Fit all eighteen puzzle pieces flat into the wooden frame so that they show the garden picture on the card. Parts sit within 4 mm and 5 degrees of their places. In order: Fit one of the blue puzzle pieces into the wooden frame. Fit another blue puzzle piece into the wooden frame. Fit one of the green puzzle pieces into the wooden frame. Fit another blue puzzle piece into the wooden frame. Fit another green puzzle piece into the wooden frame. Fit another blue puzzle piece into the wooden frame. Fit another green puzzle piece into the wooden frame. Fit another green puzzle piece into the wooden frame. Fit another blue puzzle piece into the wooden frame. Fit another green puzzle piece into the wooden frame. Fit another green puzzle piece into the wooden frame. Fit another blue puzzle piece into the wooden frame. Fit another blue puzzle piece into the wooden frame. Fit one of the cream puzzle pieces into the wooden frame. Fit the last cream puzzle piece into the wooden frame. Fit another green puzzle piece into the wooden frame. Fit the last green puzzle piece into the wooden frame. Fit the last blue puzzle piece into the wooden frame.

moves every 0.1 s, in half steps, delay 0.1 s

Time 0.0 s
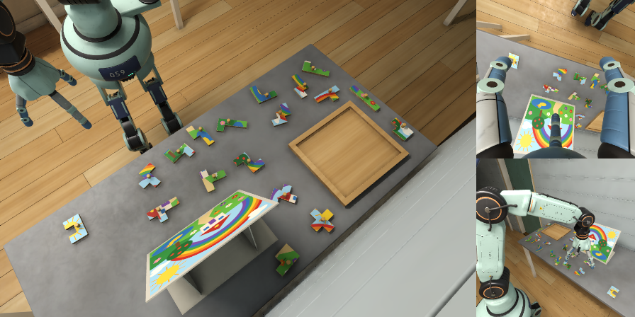C565 R391649357500600500589500545142t500418647i571541647m429541647e384558439

hold
E497510
E488534
E479561
E474577
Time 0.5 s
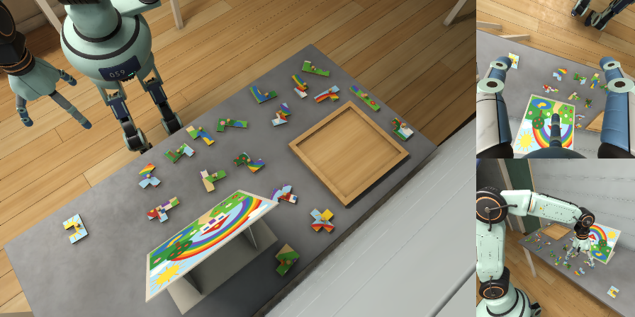C565 R391649357500600500589500545142t500418647i571541647m429541647e384557439

E477570
hold
hold
hold
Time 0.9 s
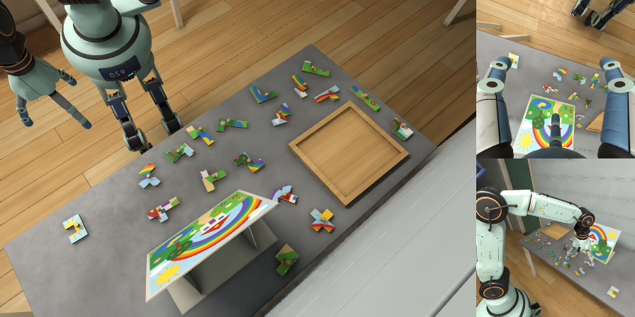C565 R391649357500600500589500545142t500418647i571541647m429541647e384557439

hold
hold
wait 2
R498506495500506500500t500508500i493496500m507496500
R497512487500514500500t500512500i490494500m510494500
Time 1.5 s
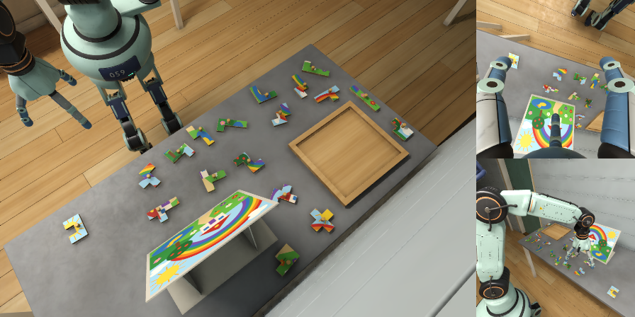C565 R391649357500600500590500543142t500420647i569540647m431540647e384558438

R494522477500524500500t500511500i490495500m510495500
R489534468500532500500t500508499i491495499m509495499
R487546455500536500500t500506500i491495500m509495500
R485552445500536500500t500505500i491494500m509494500
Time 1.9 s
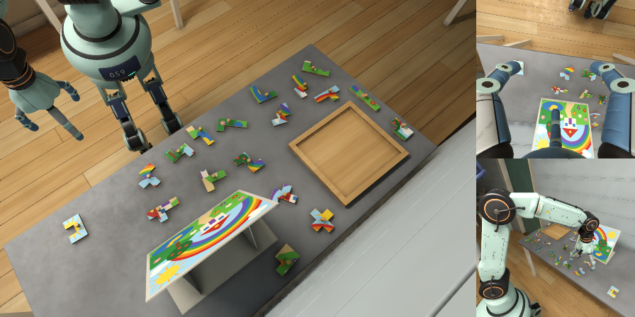C565 R389656350500600500597500522114t500434647i556532647m444532647e384561430

R481558439500536500500t500506500i490494500m510494500
R481560439497536501500t500507500i490494500m510494500
R480560441497536501500t500508500i490494500m510495500
R480558443498536499500t500508500i490494500m510494500
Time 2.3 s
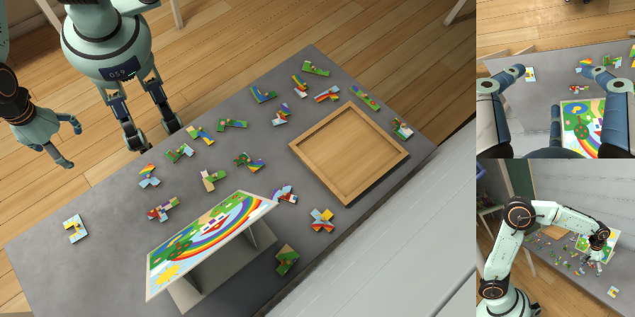C565 R385669337500600500600500495090t500442647i544525647m456525647e383570415

R481560439498536499500t500508500i490494500m510494500
R483560436499536502500t500508500i489494500m510494500
R484560438499536502500t500508500i489494500m511494500
R482560442498536499500t500511500i489494500m511494500
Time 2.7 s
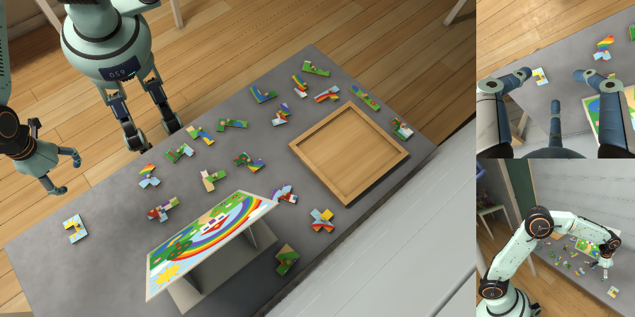C565 R381682323500600501595501467064t500452647i531518647m468518647e382582401

R480560441498536499500t500512500i491495500m510494500
R482558442497536501500t500512500i495497500m505497500
R485550450497536501500t500512500i497498500m503498500
R488538461497534501500t500504499i498499499m503499499
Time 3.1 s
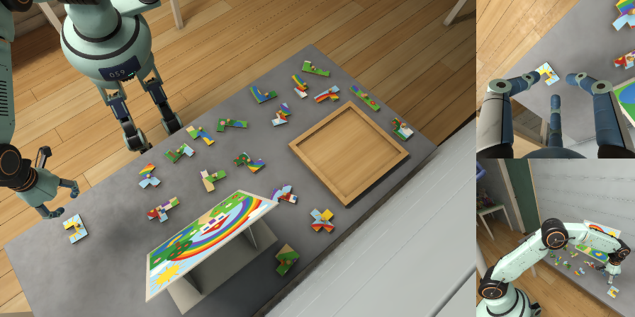C565 R377695311500600501582500443041t500467647i523513647m477513647e380596390

R493524474498526499500t500507498i489494496m511494496
R496514487498518499500t500505500i499500500m501500500
R496506494t500503501m498501501
Rt500499501i502501501m498501501
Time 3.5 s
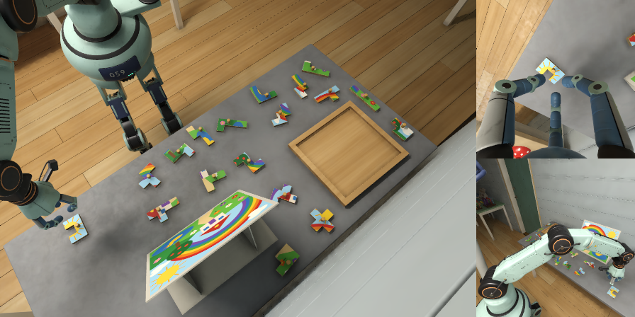C565 R376699307500600500573500431032t500473646i520512646m480512646e379601387

R500500500500500500500t500501500i502501500m498501500
Rm498501500
R500500500500502500500
R500502500500508500500
R500504500500514500500
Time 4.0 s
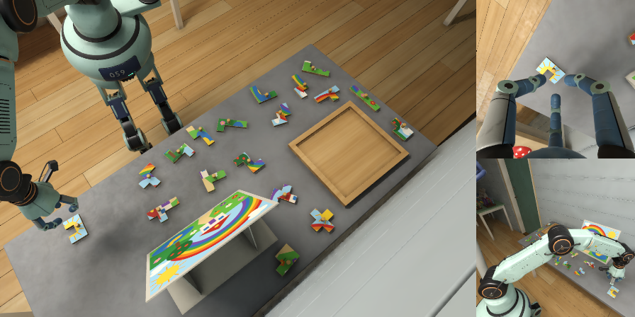C565 R376699307500600500572500430034t500474646i521513646m478513646e379601387

R501506498500524500500
R500510496500532500500
R498516495500534500500
R496518496500534500500
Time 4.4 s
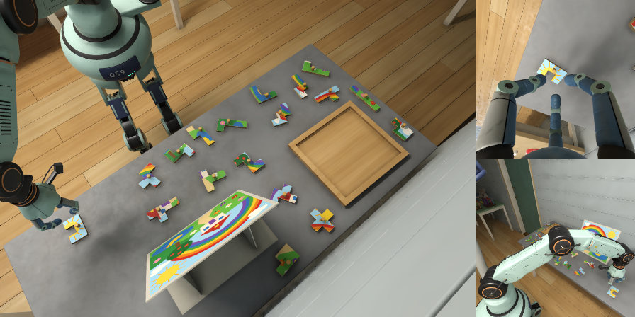C565 R376701307500600500557500418035t500474646i521513646m478513646e379603386

R496520496500536500500
R497522496500536500500
R498522495500536500500
R496518494500536500500
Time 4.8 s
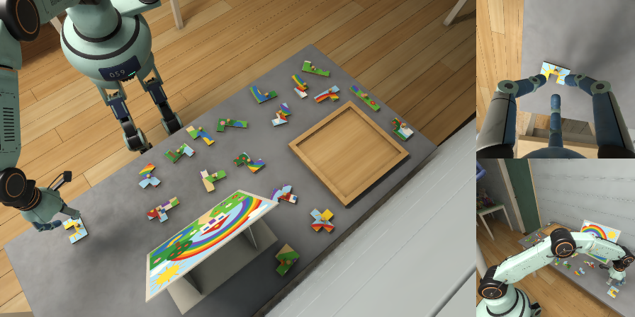C565 R375705306500600500533500405035t500474646i521513646m478513646e378606384

R496518496500536500500
R497520496500536500500
R498520495500536500500
R498518495500536500500
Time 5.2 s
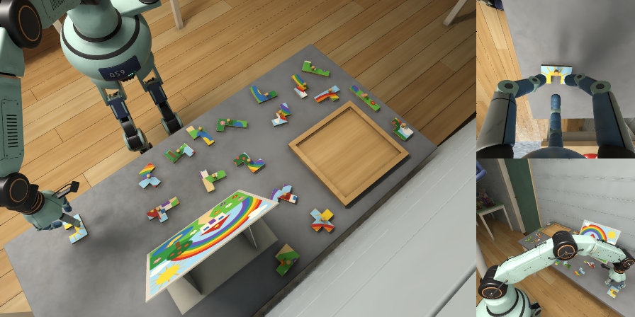C565 R375709305500600500505500400035t500474646i521513646m478513646e378610382

R498516495499534502500
R499512497499534502500
R498510499500528500500
R498506499500518500500
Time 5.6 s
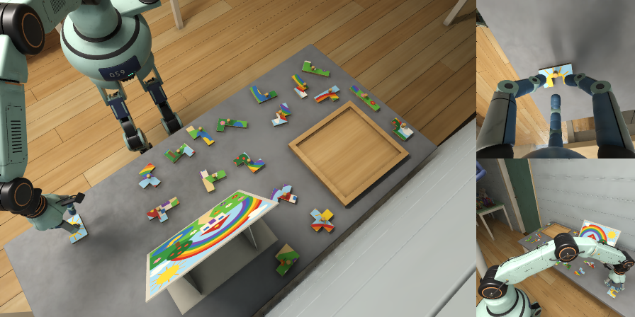C565 R374712304500600500480500402035t500474646i521513646m478513646e378612381

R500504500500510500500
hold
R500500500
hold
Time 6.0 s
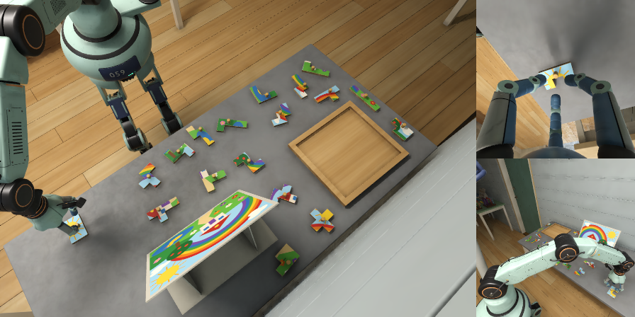C565 R374713304500600500473500404035t500474646i522513646m478513646e378612381

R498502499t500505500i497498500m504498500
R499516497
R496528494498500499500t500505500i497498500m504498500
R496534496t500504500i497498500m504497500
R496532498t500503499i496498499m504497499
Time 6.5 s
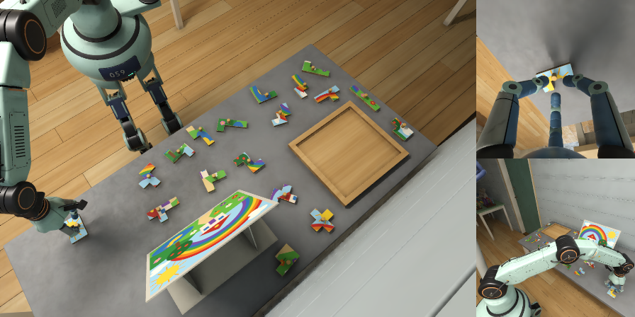C565 R373718303500600500473500404025t500480646i518511646m482511646e377616380

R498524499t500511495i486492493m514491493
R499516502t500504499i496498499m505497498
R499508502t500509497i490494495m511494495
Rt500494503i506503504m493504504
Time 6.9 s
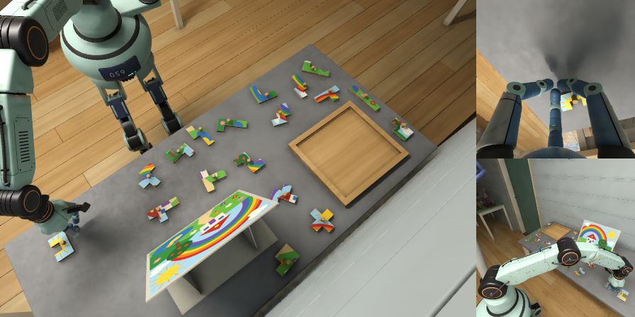C565 R373722303500600500473500404006t500488644i510506643m492505643e377618379

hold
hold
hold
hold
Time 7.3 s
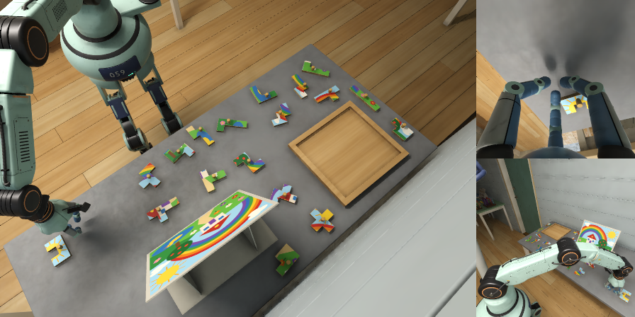C565 R373722303500600500473500404020t500482647i516509646m484509647e377618379

Ri501501500
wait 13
R497464496t500496500i503502500m496502500
R493428492
R486416479m497502500
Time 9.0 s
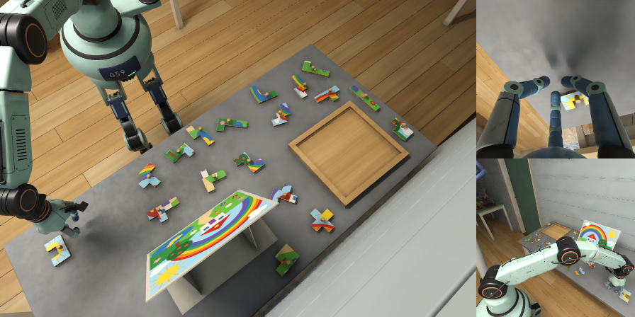C565 R373714302500600499473500404026t500479647i518511646m482510646e376614381

R479426471
R484456479i501500500
hold
R501500498
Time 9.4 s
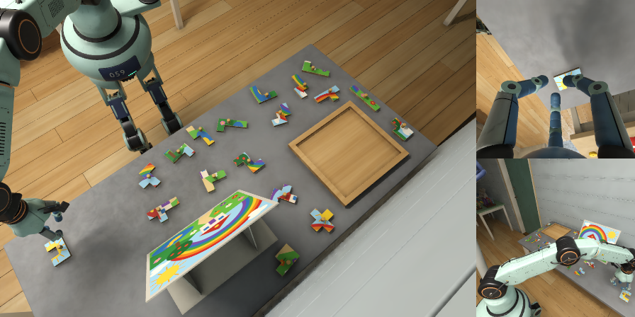C565 R369704298500600500473500404028t500478647i519511646m481511647e375614381

hold
hold
hold
R497500501
R496500503 B501501500
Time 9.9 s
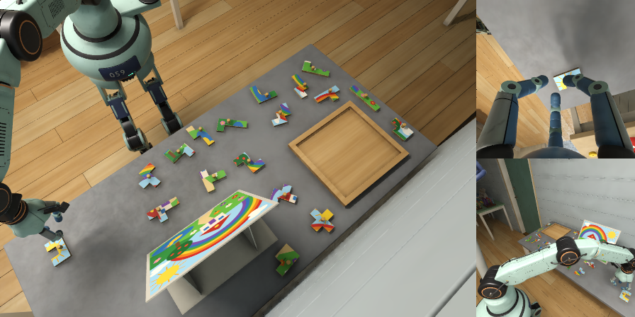C565 R369704298500600500473500404028t500478647i519511646m481511647e375615380

R495500502 B502501501
R492500503 B503502501
R489502504 B503502502
R488500505 B503502502
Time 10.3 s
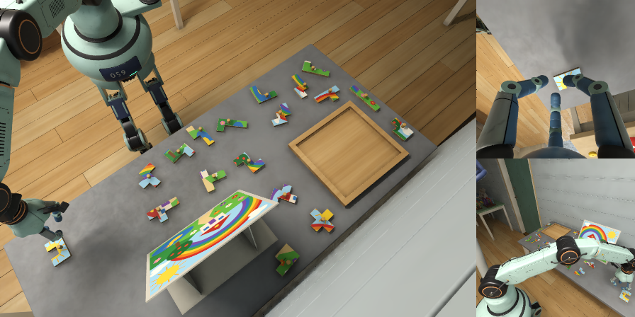C565 R369704298500600500474500404028t500478647i519511646m481511647e375614380

R486500506 B504503502
R484500505500502500500 B505504502
R483500507 B506504503
R482500509 B507504503
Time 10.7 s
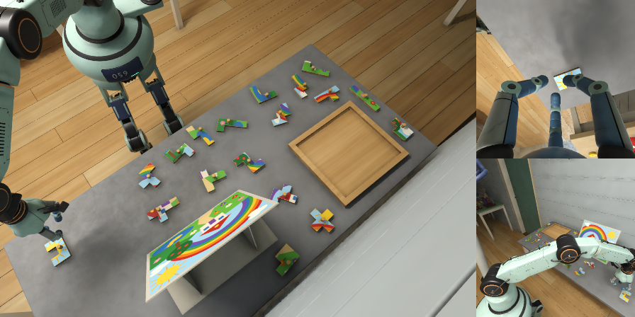C565 R369704298500600500473500404028t500478647i519511646m481511647e377612380

R478500509500502500500 B507505503
R476500508 B507505503
R474498511 B508505504
R473498513500502500500 B509506504
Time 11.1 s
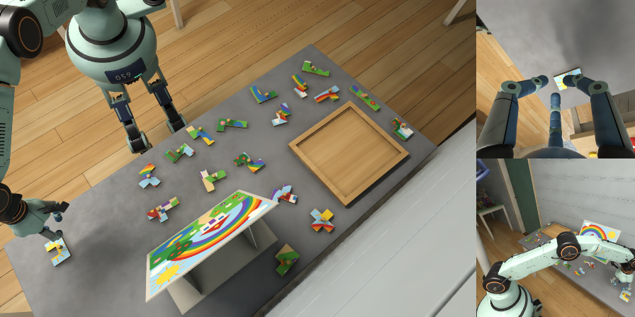C565 R369704298500600499474500404028t500478647i519511646m481511647e378610379

R471500512 B509506504
R469500511 B510507505
R467502514500502500500 B510507505
R467500514 B511507505
